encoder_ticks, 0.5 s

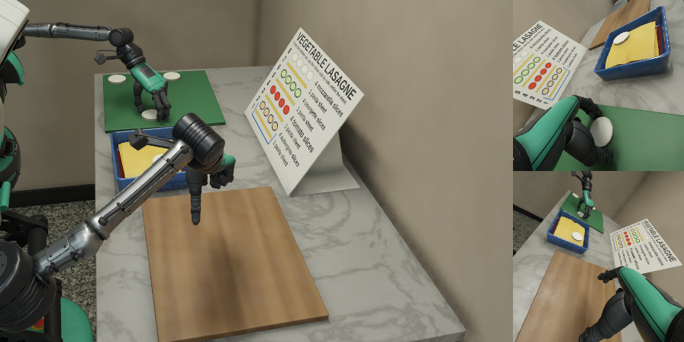R joints 101 75 -63 100 116 -84 -36, 494 -290 161, 0 -1 -100, 42 91 -1, 96, tips 15 -12 123, 24 104 125, 6 106 125, -10 40 66, -21 39 60. L joints 64 88 -49 116 106 -58 -27, 477 299 26, 0 0 -100, -64 77 -1, 63, tips 15 -8 124, 24 -85 125, 6 -86 125, -10 -40 66, -22 -39 59. Torso joints 159. Base. Camera 317 -1045 771, 28 77 -57, 95 -30 6
3193,2897,1327,3189,3365,1095,1643,96,15,-12,123,24,104,125,6,106,125,-10,40,66,-21,39,60,2775,3051,1492,3364,3250,1393,1736,63,15,-8,124,24,-85,125,6,-86,125,-10,-40,66,-22,-39,59,159,0,0,2048

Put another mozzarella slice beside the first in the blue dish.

3193,2897,1327,3188,3365,1095,1643,96,15,-12,123,24,106,125,6,107,125,-10,40,66,-21,39,60,2775,3050,1492,3363,3250,1393,1736,46,15,-15,124,24,-75,125,6,-77,125,-10,-40,66,-21,-39,59,159,0,0,2048
